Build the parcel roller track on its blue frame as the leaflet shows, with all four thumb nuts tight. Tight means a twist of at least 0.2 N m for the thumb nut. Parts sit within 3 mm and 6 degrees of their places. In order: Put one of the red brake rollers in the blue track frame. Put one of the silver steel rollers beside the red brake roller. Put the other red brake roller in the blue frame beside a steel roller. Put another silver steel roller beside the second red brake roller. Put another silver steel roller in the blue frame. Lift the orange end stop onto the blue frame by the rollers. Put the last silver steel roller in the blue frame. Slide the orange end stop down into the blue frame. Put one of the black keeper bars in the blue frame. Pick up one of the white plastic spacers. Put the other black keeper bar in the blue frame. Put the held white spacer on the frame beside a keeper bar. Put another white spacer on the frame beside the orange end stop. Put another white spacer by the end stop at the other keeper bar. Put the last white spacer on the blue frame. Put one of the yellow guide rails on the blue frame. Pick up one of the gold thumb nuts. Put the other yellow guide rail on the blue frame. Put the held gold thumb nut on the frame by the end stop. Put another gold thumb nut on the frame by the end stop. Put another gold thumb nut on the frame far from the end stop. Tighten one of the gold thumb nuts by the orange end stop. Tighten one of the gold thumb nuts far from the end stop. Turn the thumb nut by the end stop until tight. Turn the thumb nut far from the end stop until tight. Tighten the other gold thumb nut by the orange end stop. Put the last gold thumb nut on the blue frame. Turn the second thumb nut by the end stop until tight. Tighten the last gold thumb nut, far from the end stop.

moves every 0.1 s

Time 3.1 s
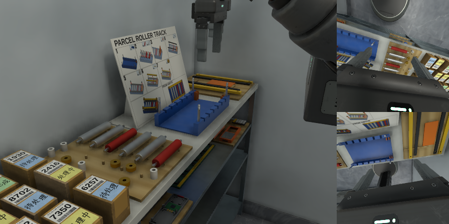C523 R546541531500600500542500591110e602469556 L526540427500600500458500409110e501469371

hold
B500500495
B501500482
R501500501 B502500465
L501500502 B502500449
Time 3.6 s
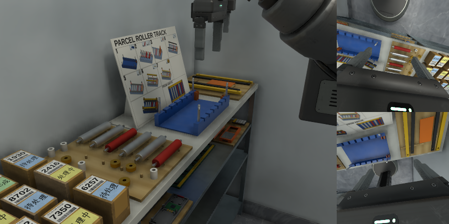C523 R554541536500600500548500588110e609469557 L526540434500600500452500412110e498469377

B503500438
R502500501 B503500431
B503500430
L500500500 B503500436
B503500444
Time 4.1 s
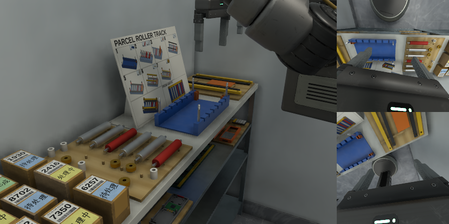C523 R583541550500600500568500573110e641469558 L532540458500600500432500426110e491469409

B502500458
L499500499 B501500475
hold
R498499498 L499499497
hold
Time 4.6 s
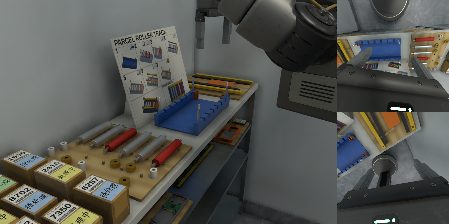C523 R591541552500600500572500569110e652469556 L534540463500600500428500431110e490469420

hold
L500500501
hold
R500500500
hold
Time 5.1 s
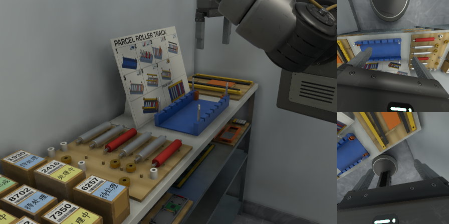C523 R590541552500600500572500569110e652469556 L533540463500600500428500431110e490469420

hold
hold
hold
R496508506500499500474e496500500 L496506497500494500460e498499494
R491517513500497500500e492499499 L490513492500487500460e495499486
R483529522500495500500e483501499 L481525487500477500460e492499478
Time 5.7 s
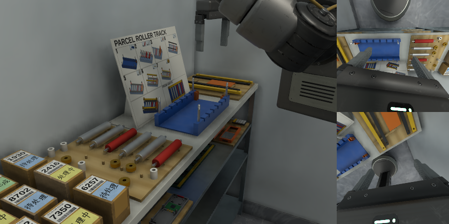C523 R589544555500600500571500570109e650469556 L532542462500600500434500425106e489469418

R476538528500493500500e475509504 L475534483500470500460e491500474
R473546532500493500500e470520509 L473537481500464500460e491500473
R473549533501493501500e469529513 L474535481500464500465e487508477
R472552534501493501500e467536514 L472537481500465500500e481520480
R471554534501492501500e463538511 L470541479500466500500e476530480
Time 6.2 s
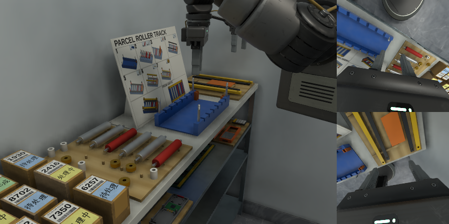C523 R577565569500600500563500578084e636479559 L520559453500600500483500401042e483472407

R469555535500492500500 L468543475500465500500e479528476
R470555536501492500500e461546506 L469543470500464500500e482524472
R471552534501492501500e462549503 L473540467501466500500e484525469
R473550532501493501500e462549499 L479538465500468501500
R478539526501494501500e466541495 L484535466500467501500
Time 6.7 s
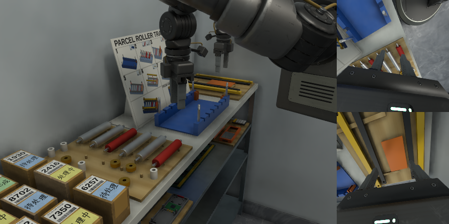C523 R563590586500600499552500585084e616500561 L506579439500600500539500408042e474486393

R484527518501496501500e475532495 L487533467500465501500
R492513509e489518498 L489532467500463500500
L491532466500465500500e497513475
R500500500 L494526472500472500500e501500483
R500499500 L496517480500481501500e502495490
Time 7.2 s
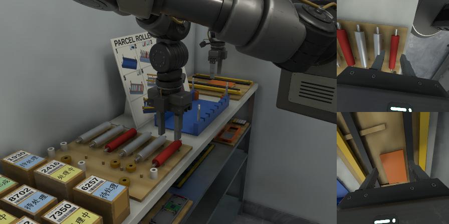C523 R559597590500600500549500587084e610508560 L501595424500600500583500444042e471495381

L498508490500490500500e501499494
hold
hold
L500500500
hold
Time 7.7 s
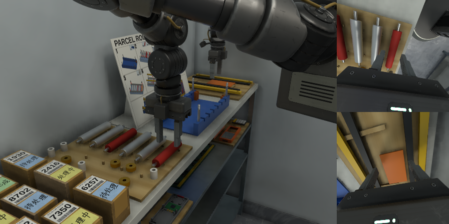C523 R559597591500600500549500587084e610508560 L500597421500600500587500451042e471495379

R503502499500500500460 L500505500
R507505496500500500460 L499513499500501501500e494518498
R513510494499500500460 L499519498e493527499
R518514493499500500460 L499521499e493530499
R516516494500500500460 L500517500500501500500e495524500
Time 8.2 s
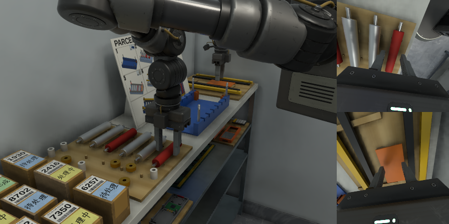C523 R564602588500600500549500587040e615509563 L500604421500600500587500450042e469503379

R510514496500500500460 L501510501e496517497
R504510498500500499467 L500504500500500500472e498510497
R501506500
R499503499
R498502497
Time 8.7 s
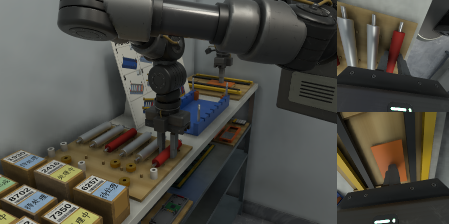C523 R565605588500600500549500587000e617511564 L500606421500600500587500450024e468508379

R497502494 L501494501
R497501494 L500485501
R498498495 L500479511501495500500
R498493498 L503478527500486500500
R495487503500500500540 L508483546500477500500
